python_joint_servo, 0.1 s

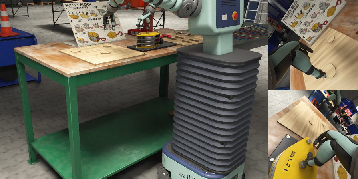R joints 79 19 -55 93 91 -83 31, 438 137 967, 0 0 -100, 25 97 0, 17, tips 14 19 91, 14 60 92, 5 37 62. L joints 26 108 -22 121 93 -56 58, 453 392 1003, -1 0 -100, -100 0 1, 48, tips 13 2 105, 12 -81 106, 5 -37 62. Torso joints 232. Base. Camera -872 1376 1248, 70 -62 -35, -66 -75 1
right.servo_j([1.376, 0.327, -0.963, 1.629, 1.591, -1.443, 0.545])
right.gripper.move(0.017)
right.move_thumb(0.014, 0.019, 0.091)
right.move_index(0.014, 0.060, 0.092)
right.move_middle(0.005, 0.037, 0.062)
left.servo_j([0.458, 1.885, -0.381, 2.119, 1.632, -0.976, 1.013])
left.gripper.move(0.048)
left.move_thumb(0.013, 0.002, 0.105)
left.move_index(0.012, -0.081, 0.106)
left.move_middle(0.005, -0.037, 0.062)
torso.move(0.232)
base.move(0.000, 0.000, 0.000)

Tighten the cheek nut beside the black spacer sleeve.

right.servo_j([1.389, 0.249, -0.954, 1.513, 1.643, -1.420, 0.363])
right.move_index(0.015, 0.061, 0.092)
left.servo_j([0.459, 1.884, -0.380, 2.120, 1.632, -0.977, 1.015])
